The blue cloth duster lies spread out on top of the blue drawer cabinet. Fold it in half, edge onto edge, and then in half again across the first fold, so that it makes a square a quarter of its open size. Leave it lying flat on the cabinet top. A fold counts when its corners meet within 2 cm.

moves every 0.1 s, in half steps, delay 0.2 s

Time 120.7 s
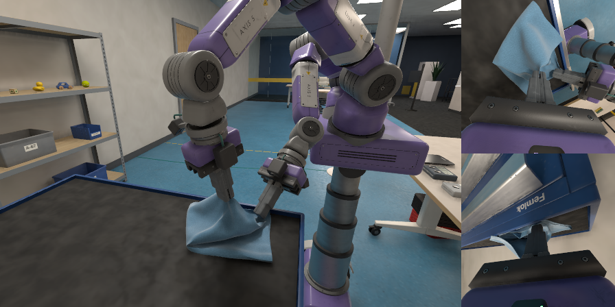C521 R516576354447564445572500431000e560486439 L499560347520597516575474561002e533461379

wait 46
L505500493498510504500
L512500484495522507500
L518500478493530508500
L517500477494532510500
L516502475495534512500
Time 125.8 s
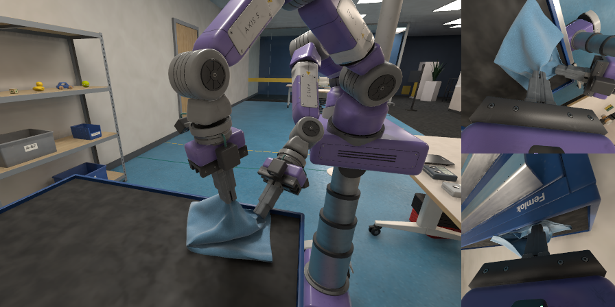C521 R516576354447564445572500431000e560486439 L501560344518598511584479550002e535458378

L515502473494534513500
L512502472494532513500
L511502471496532514500
L508502470498532513500
L506502474498530513500
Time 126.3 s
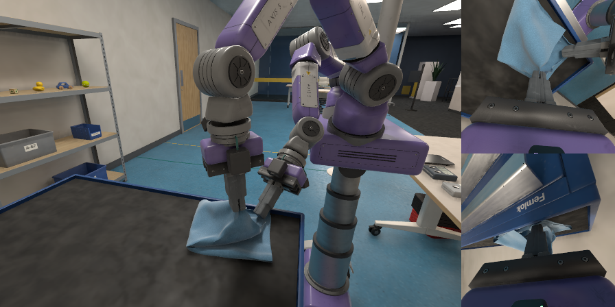C521 R516576354447564445572500431000e560486439 L505560337508600502597492523002e541453375

L503502485498518508500
hold
L499500498500502500500
hold
L500500500
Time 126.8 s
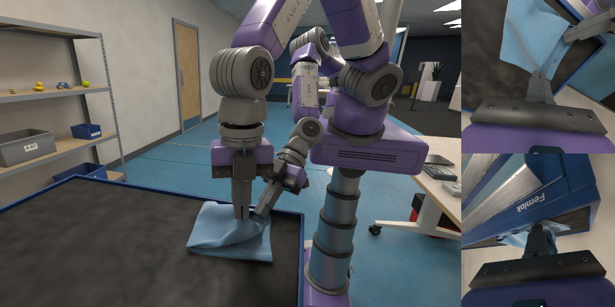C521 R516576354447564445572500431000e560486439 L505561333502600500600498508002e544452373

hold
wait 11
R504496502
R507488505
R515476510
R523468517
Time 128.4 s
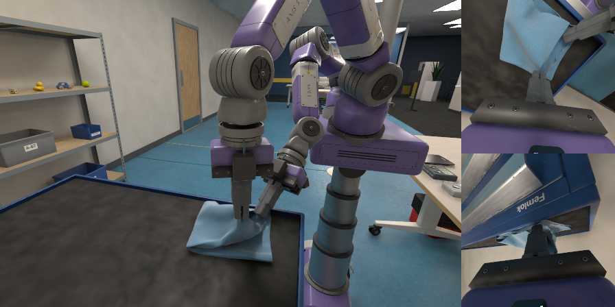C521 R517576355447564445572500431000e560484439 L505561334502600500600498509002e544452373

R531458526e510448517 L502502496499504503500
R539452535e513438523 L505504493500508504500
R544446541 L508510491499510503500
R548444544 L508514491501512502500
R542452541 L508518491500514500500
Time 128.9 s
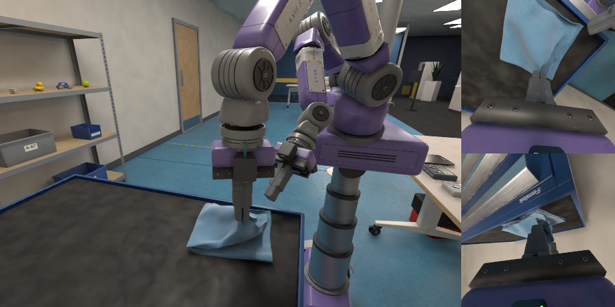C521 R526564363447564445572500431000e562470445 L506562332500600500600500504002e545452371

R532464532 L507520489500514500500
R517482518 L508524491500512500500
R506494506 L508524491500510500500
L506514494
hold
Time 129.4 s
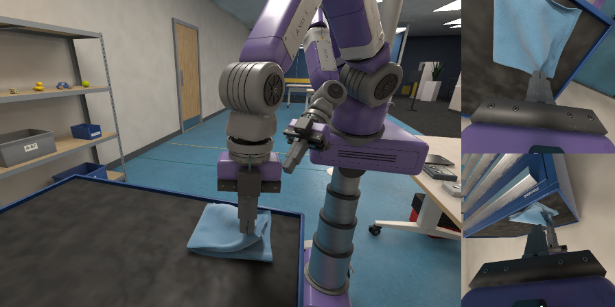C521 R533556370447564445572500431000e564461451 L508567330500600500600500493002e544455368

hold
L500500500
hold
hold
hold
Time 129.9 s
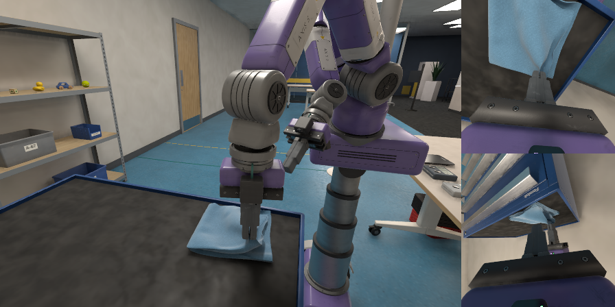C521 R533556369447564445572500431000e564461451 L509568329500600500600500492002e544456368

hold
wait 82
L501510497500506500500
L502520496500508500500
L503522494500508500500
L503520494500506500500
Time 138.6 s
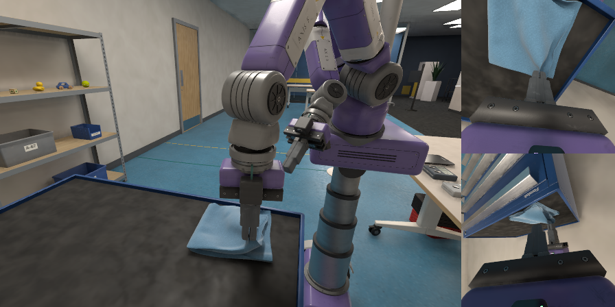C521 R533556370447564445572500431000e564461451 L509569329500600500599500489002e544457367

L502518496500504500500
L502514499500504500524
L502508499
hold
L500500500
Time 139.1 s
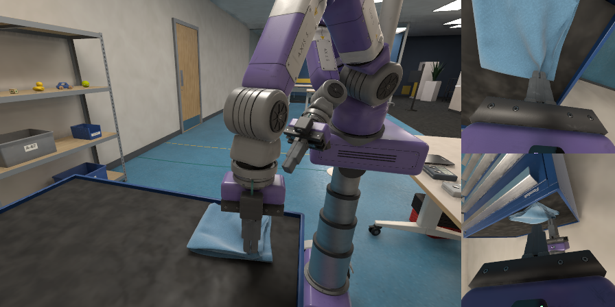C521 R533556369447564445572500431000e564461451 L510574328500600500599500485002e543459365

hold
hold
L500498500
L500490500
L500478500
L500460507
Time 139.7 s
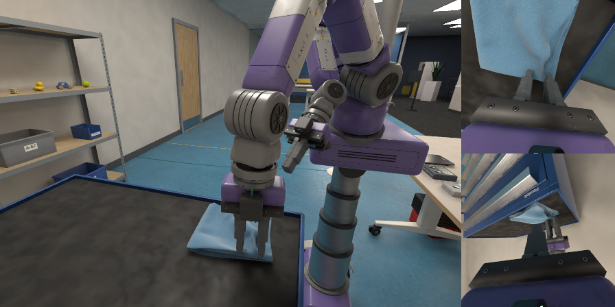C521 R533556369447564445572500431000e564461451 L510574328500600500599500485026e543459366

L501446518
L505442532
L507446544
L508458553
L507472552
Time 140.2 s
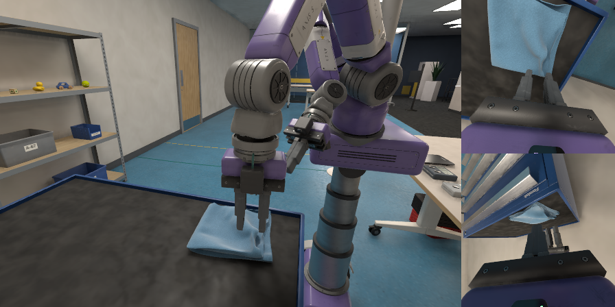C521 R533556369447564445572500431000e564461451 L510561333500600500599500484026e549449371

L503488533
L502498511
hold
hold
L500502500500494500540
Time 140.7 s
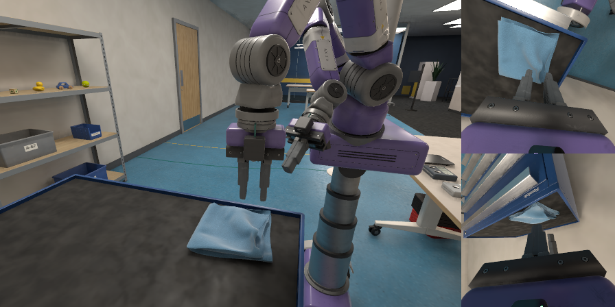C521 R533556369447564445572500431000e564461451 L511556342500600500599500485026e553445375

L498506501500486500540
L498510501500478500540
L498512501500472500540
L498516501500468500540
L498518501500466500536
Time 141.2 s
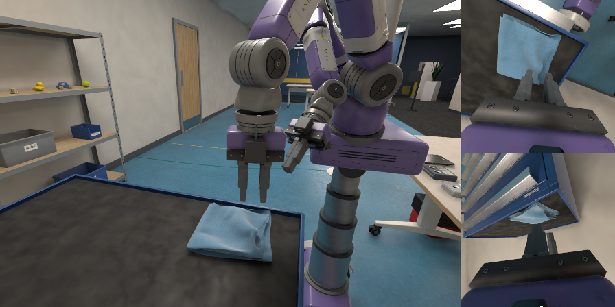C521 R533556369447564445572500431000e564461451 L511558342500600500600500497037e551446375

L497516499500464500500
L497516499500462500500
L498518501500462500500
L498516501500464500500
L498516501500464500500
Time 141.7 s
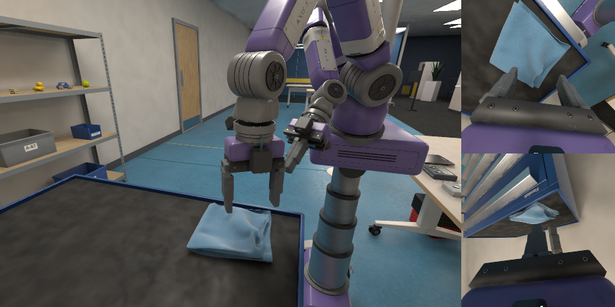C521 R533556369447564445572500431000e564461451 L511563342500600500595500530080e546448376

L496516500500464500500
L497518499500464500500
L498518501500464500500
L498516501500464500500
L498516501500464500500
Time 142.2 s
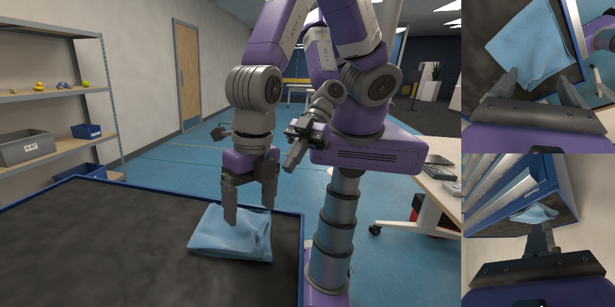C521 R533556369447564445572500431000e564461451 L510567342500600500580499561080e542451377

L498514501500468500500
L500514500500472500500
L499510498500478500500e499506494
L500510500500484500500e501506490
L500522500500490500500e496512486
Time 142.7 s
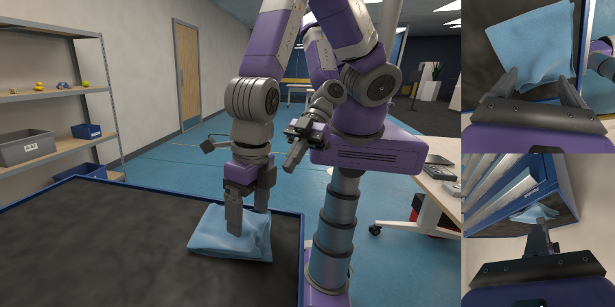C521 R533556369447564445572500431000e564461451 L510571342500600501558499581080e539454378

L501534502e494520481
L500532500e495518482
L500520500e497512488
L500512500
L500508500
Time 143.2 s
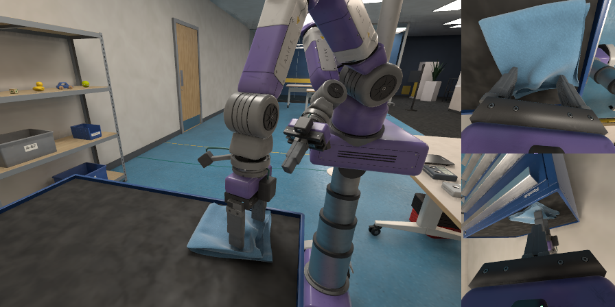C521 R533556369447564445572500431000e564461451 L510578342501600501553499585080e538458374

hold
hold
hold
L501504502500500500506
L502504503500500500513
L503504505
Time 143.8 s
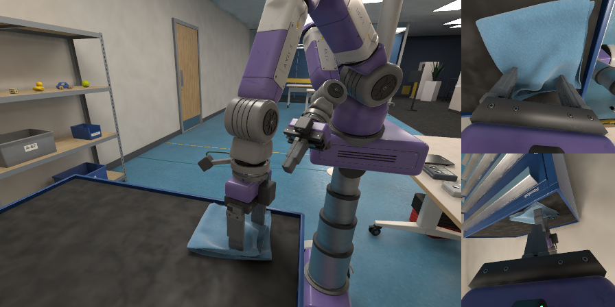C521 R533556370447564445572500431000e564461451 L510578342500600500553500585080e538458373

L504504507
hold
hold
L503496501
L503486501
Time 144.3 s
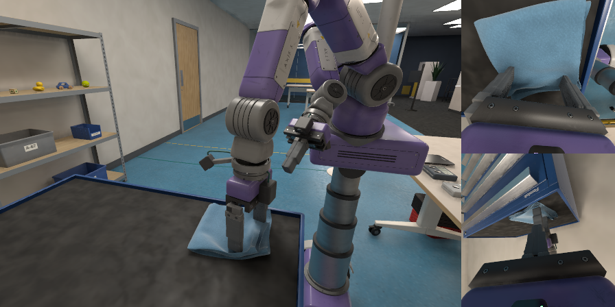C521 R533556370447564445572500431000e564461451 L510578343500600500553500585093e538458374

L500466500
L498446501500502500490
L495438503500500500460
L491444505500500500460
L493466504500500500460
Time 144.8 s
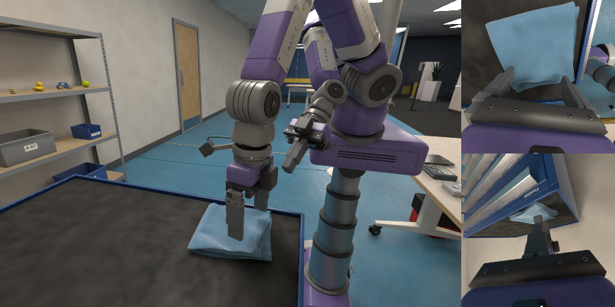C521 R533556369447564445572500431000e564461451 L510568343500600500553500585093e543451377

L498490501500500500460
L500500500500500500460
L500500500500500500460
L500500500500500500460
L500500500500500500460
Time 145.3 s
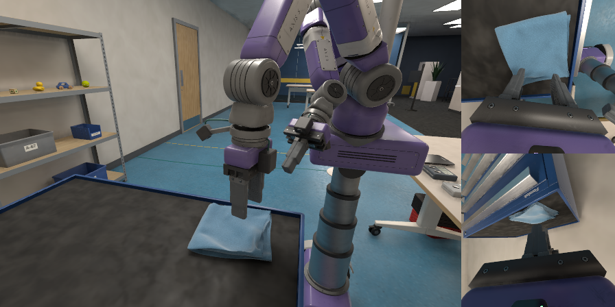C521 R533556369447564445572500431000e564461451 L509564344500600500553500585053e545449378

L500500500500500500460
hold
hold
hold
hold
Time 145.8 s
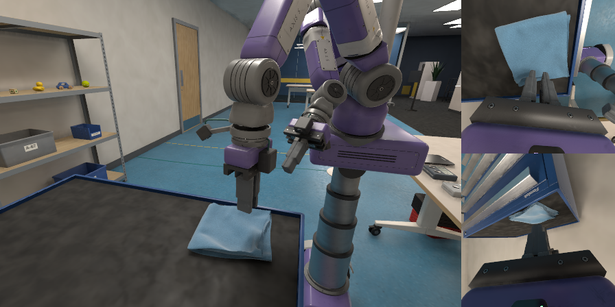C521 R533556369447564445572500431000e564461451 L509564344500600500553500585000e545449378

hold
R496496516503502498540 L497482499500500500540
R492492534508504493540 L500460500500500500540
R488486555510504490540e515460530 L503436501500500500540
R485484571513504486540e521452536 L504424500500500500540
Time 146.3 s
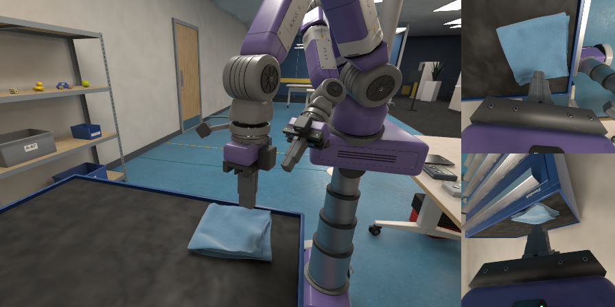C521 R532554374448568448571500430000e565459453 L509558344500600500553500585003e547447379

R484484576516504484540e527452535 L503424498500500500540
R483486574516504484540e536454526 L503432498500500500540
R485488559511504487540 L503448498499500498540
R490490543508504491540 L503464498499500498540
R495496524506502494533 L500482500
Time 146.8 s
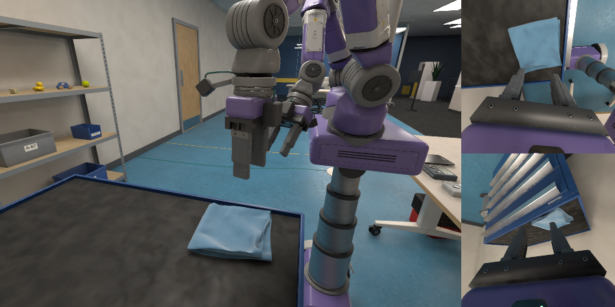C521 R528551391455579458569500427061e572447461 L510541343500600500553500585068e558439381

R497498506 L500494500
hold
hold
hold
hold
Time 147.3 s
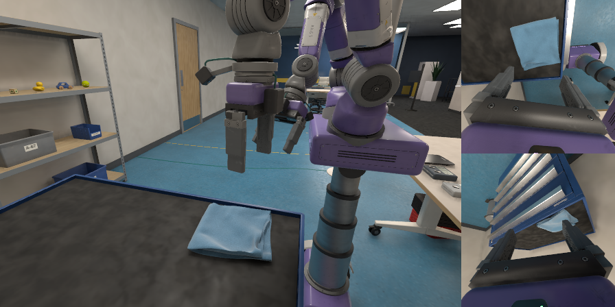C521 R527550394457581460568500427094e575445461 L510539343500600500553500585094e560438381

hold
R500500500
hold
hold
hold
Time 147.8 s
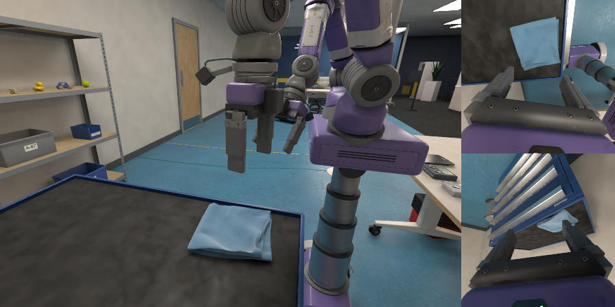C521 R527550394457581460568500427094e575445461 L510539343500600500553500585094e560438381

hold
hold
hold
hold
hold
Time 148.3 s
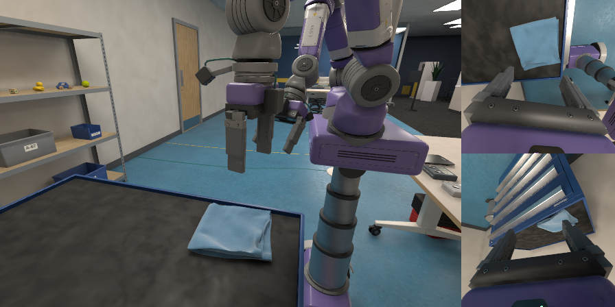C521 R527550394457581460568500427094e575445461 L510539343500600500553500585094e560438381

done
